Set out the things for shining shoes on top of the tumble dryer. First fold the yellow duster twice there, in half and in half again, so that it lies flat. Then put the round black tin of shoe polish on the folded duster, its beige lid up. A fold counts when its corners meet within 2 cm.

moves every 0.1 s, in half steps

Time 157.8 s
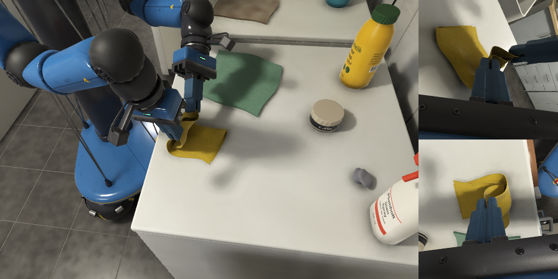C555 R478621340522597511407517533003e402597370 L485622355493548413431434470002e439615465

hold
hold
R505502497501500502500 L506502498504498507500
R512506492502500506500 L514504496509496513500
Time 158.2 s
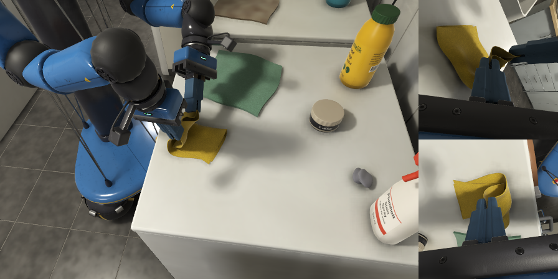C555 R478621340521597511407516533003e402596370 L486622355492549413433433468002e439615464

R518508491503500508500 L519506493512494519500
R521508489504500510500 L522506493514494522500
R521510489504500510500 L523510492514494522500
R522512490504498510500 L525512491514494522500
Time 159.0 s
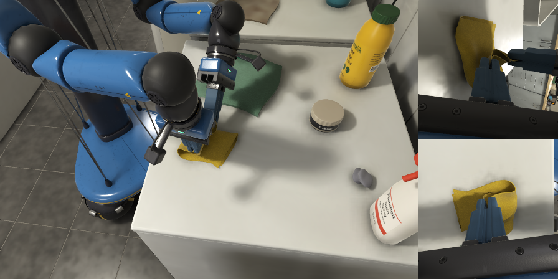C555 R488628335506599516406500533003e415584364 L496627351479560422459423451002e452613452

R515516493503500508500 L516516495508496516500
R512514492502500506500 L516512495506496513500
L509508499505498508500
R501502497500500500500 L503502501
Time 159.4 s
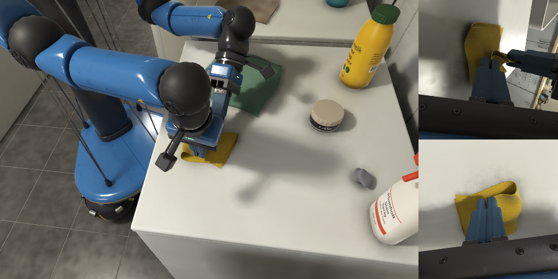C555 R490630334502598517406496533003e419578363 L498629350475560424467421448002e456612448

hold
hold
L498508497509498506500
L496514493516498514500
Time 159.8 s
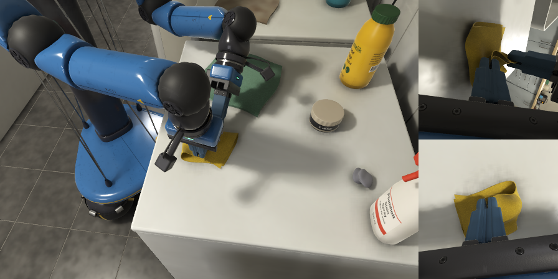C555 R490630335503598517406497533003e419578362 L498630350473562427470422445002e457612447

L496518493516498514500
R499498498 L497520495514498510500
L497518499
R499496498 L498518501
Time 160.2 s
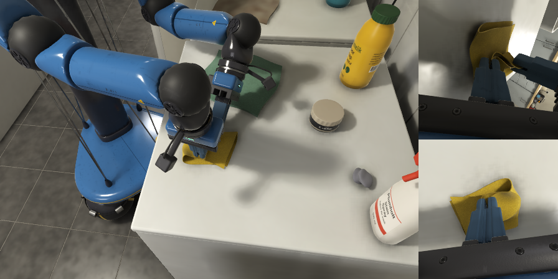C555 R490631334502598517406496533003e419578363 L497634349469565431476424440003e459611444

R507498496500500496500 L499514503
R517500489497500492500 L501510502
R519502485496500490500
R520502487496500490500
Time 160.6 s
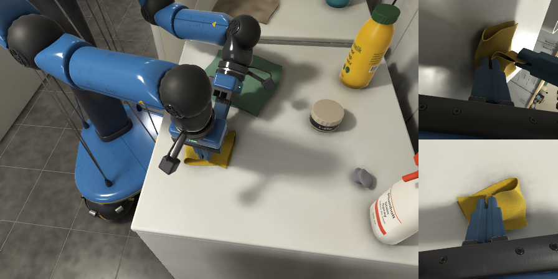C555 R493631333507598516406501533003e419578362 L497634349469565430476424440003e459611444

R519504488496500490500 L498506501
R520506490497500492500
R518510491498500494500
R516510492498500494500 L498508501503502501500
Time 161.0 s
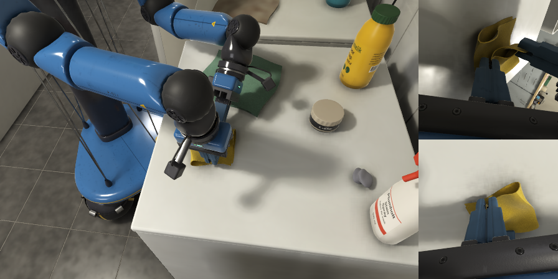C555 R497633331512598514406507533005e420576361 L497634349470565430476424440002e459611445

R510506494498500497490
hold
L497506502
hold
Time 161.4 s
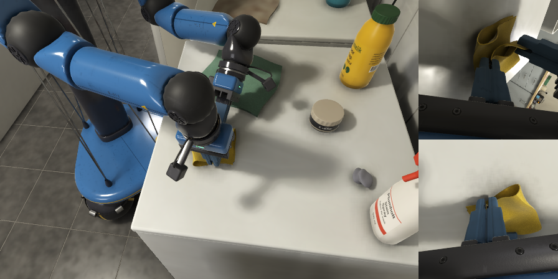C555 R497633331513598514406508533004e420576361 L497634348469565430476424440002e459611444

R503500498
hold
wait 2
L498502501
L504496500503502501510
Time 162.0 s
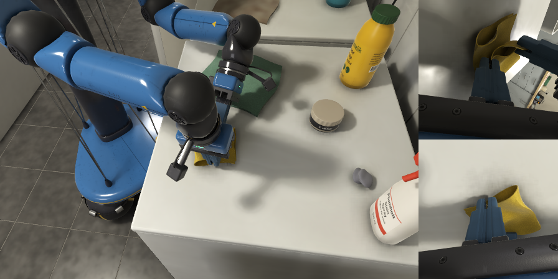C555 R498633331513598514406508533003e420575361 L498634348470565430476424439002e460611444

L508492497503502501507
L508488497502502499516
L506488498
L504492500500500500515
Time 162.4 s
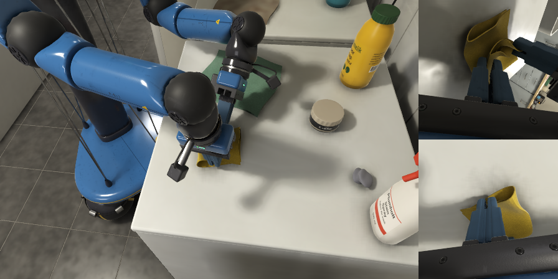C555 R498633330513598514406508533003e420576361 L500632348469566431475425439011e461610443

L503496501
L502498506
L504498517
L506498525
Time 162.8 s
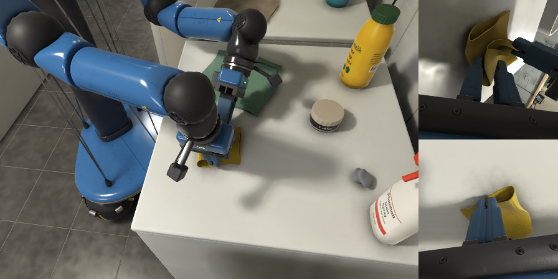C555 R498633330513598514406508533003e420576361 L500631350469566431476425439020e461610443

L508498528
L507496529500500500496
L497488528
L489478524500500500492
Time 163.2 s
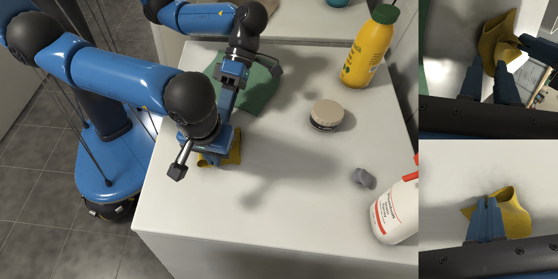C555 R498633330513598514406508533003e420576361 L501630356469566431476425439020e460611446

L483474518
L481476515
L487484509
L497494502
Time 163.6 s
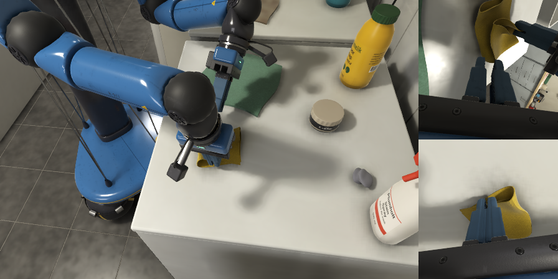C555 R498633330513598514406508533003e420576361 L498625359470566431476425439012e458612448

hold
hold
hold
hold
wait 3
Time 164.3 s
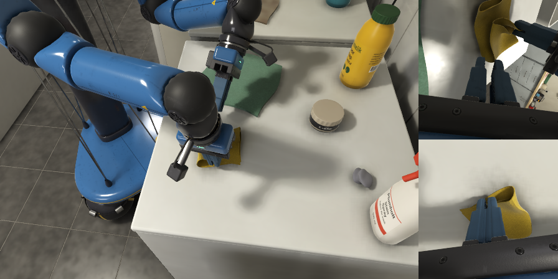C555 R498633330513598514406508533003e420576361 L498625359469566431476425439012e458612448

L491498487502492499503
L484496472505482497496
L482498464507476496500
L481496462505474497488
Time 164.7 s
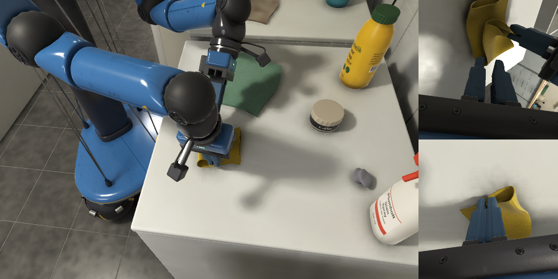C555 R498633330513598514406508533003e420576361 L495625354478568430482427434015e455612448

L480496461505472497500
L481496462505474497500
L483502466505478497500
L485506469503484498500
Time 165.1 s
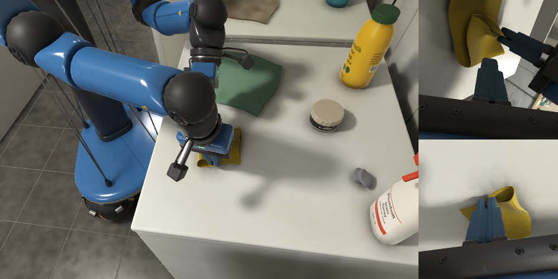C555 R498633330513598514406508533003e420576361 L491625346494572431493430429000e452612447

R503500501501496497500 L488512474
R507500500500492496500 L493516481500498500500
R507502500500492496500 L502516492
R507500500501492497500 L508514497
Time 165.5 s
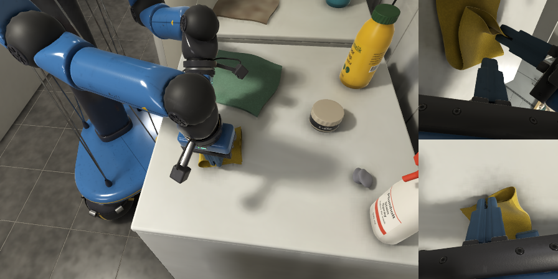C555 R499633330515598514405511529003e420575361 L490628341496572431496431428000e452612445

R507500500501492497500 L512512500
R507500500501492494500 L512512500
R507500500501490494500 L510514501
R507500500500490496500 L510514501
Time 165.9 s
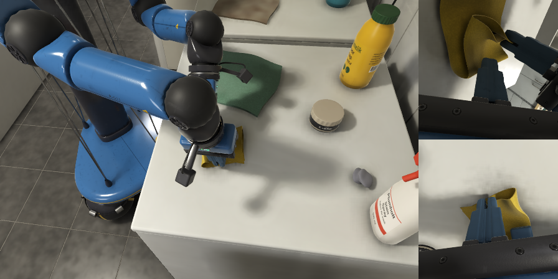C555 R501633330517597516404513523003e421574360 L492631341496572431496431428000e452612445

R507500500500492496500 L507512500
R508502502500492496500 L507512500
R507500500500492496500 L507512500
R507500500501492497500 L507510500
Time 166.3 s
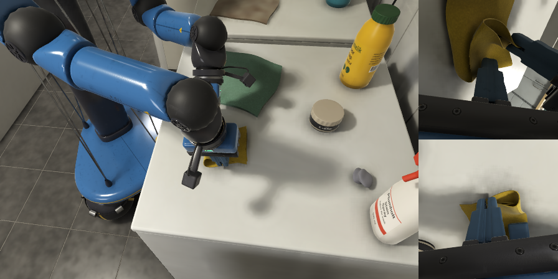C555 R502633330519597517403517516003e421573360 L494634341496572431496431428000e453612445

hold
hold
L500502500
hold
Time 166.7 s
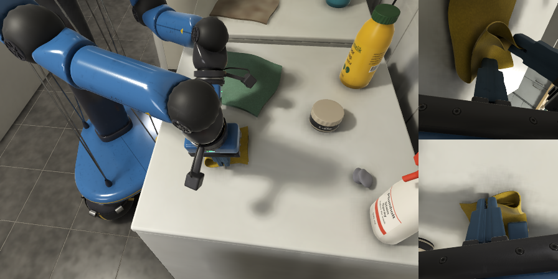C555 R503633330519596518403517515003e422572359 L495634341496572431496431428000e453612445

hold
hold
hold
R500500500500498500500
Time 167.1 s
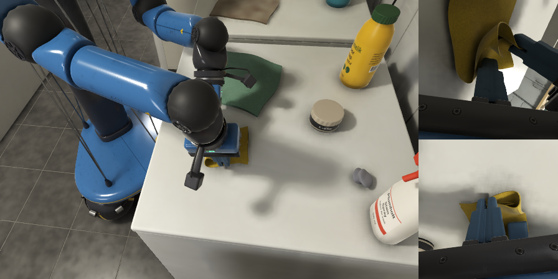C555 R503633330519596518403517515003e422572359 L495634341496572431496431428000e453612445

R500500500500494500500 L494502499
R500502500500490500500 L488502500
R502502499500488500500 L483502499
R500500500500488500500 L482502497
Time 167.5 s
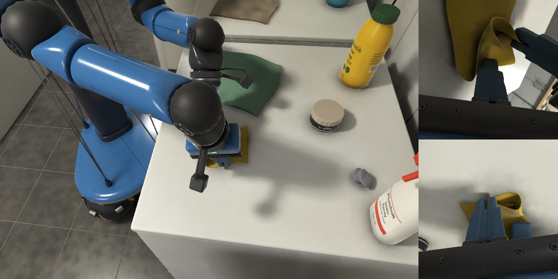C555 R503633330518596520402517507003e423569358 L492635341496572431496431428000e452612446

R500502500499490503500 L482500497
R500502500499490503500 L485500498
R500500500500488500500 L485500498
R500502500500488500500 L486500500
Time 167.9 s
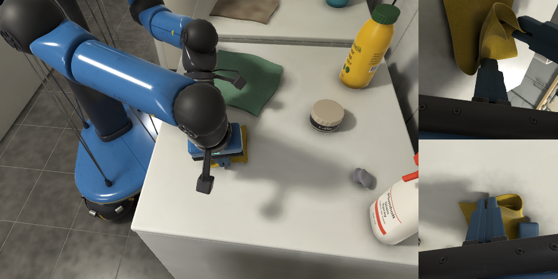C555 R503634330515596521401516499003e425565357 L489635341496572431496431428000e451613447

R499502498 L490500499
L497498499
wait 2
L500500500
hold
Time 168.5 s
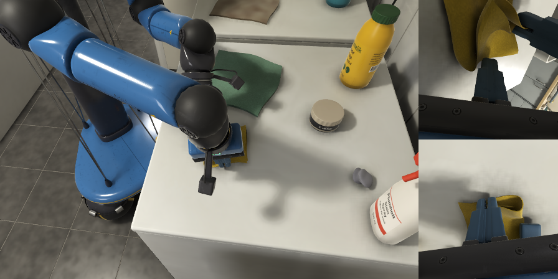C555 R503634330515597522401516497003e426564357 L488634340496572431496431428000e450613447

L500498500
L502492499
L502482496
L507476496
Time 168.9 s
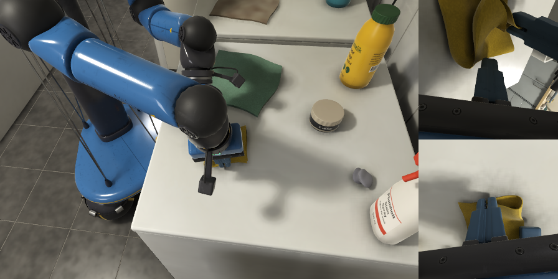C555 R503634330515597522401516497003e426564357 L488632340496572431496431428000e451613446

L511476495
L519486493
L521500492
L517512494
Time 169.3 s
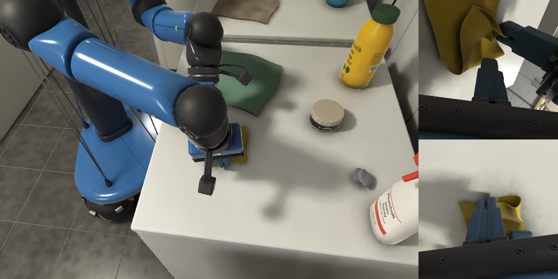C555 R503634330515597522401516497003e426564357 L492630339496572431496431428000e453612444

L512520497
L506520498
L502516499
L500510500
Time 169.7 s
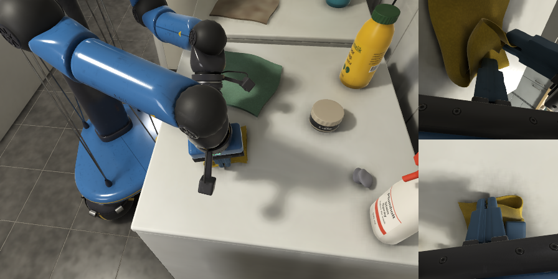C555 R503634330515597522401516497003e426564357 L493634338496572431496431428000e453612443

L498508501
R506500501496500498500
R513500501495500496500
R515500502494500494500
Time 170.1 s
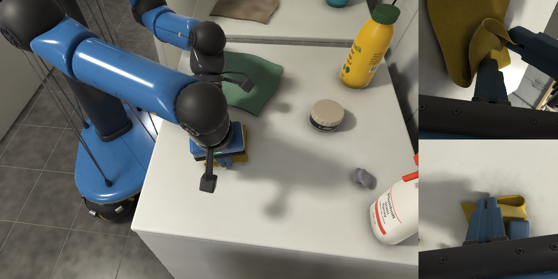C555 R504634330517597519402517497003e426564357 L493635338496572431495431428000e453612444

R519498500494502494500
R519502500493502493500
R519502500493502493500
R514504500496502493500
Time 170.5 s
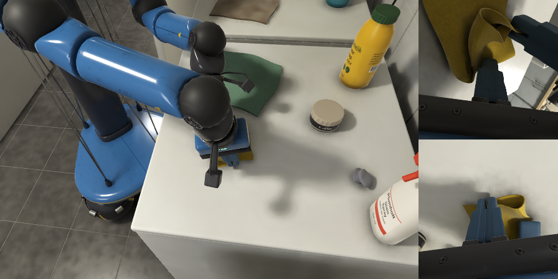C555 R508634331521597515402522497003e426566359 L493635338496572431496431428000e453612444

R514504500496500493500
hold
R503504501497500499500
hold
